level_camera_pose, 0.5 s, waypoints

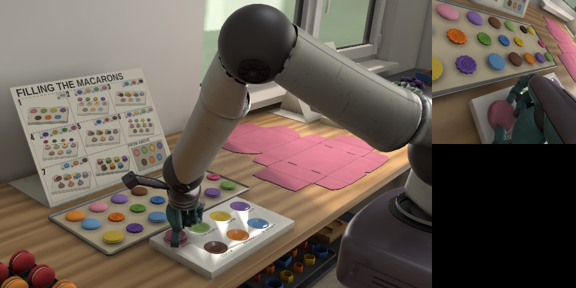R -45 580 974, 0 100 -1, 2 1 100, 24, tips 16 20 106, 16 74 108, 6 43 68, -10 41 61, -22 40 55. Camera 599, 2 34 94, 100 -7 0
R489645494500600499502501600024t500500500i500500500m500500500r500500500l500500500

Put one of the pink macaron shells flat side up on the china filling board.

R489646493499600500502500600023t500500501i500498500m500500501l500500501
